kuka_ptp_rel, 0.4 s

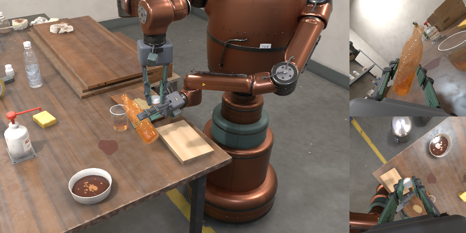R joints 87 54 -60 80 92 -102 -161, 700 -270 269, 0 0 -100, 44 -90 0, 28. L joints 64 -3 -78 77 143 57 37, 600 -356 104, 82 -57 0, -31 -45 -84, 54. Torso joints 366. Camera 1652 -14 857, -81 -17 -56, -21 98 2

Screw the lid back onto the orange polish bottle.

R: GRIP(19.3)
L: PTP_REL {A1 -1.75, A2 1.72, A3 2.76, A4 0.92, A5 -0.89, A6 -2.73, A7 7.36}
L: GRIP(45.1)
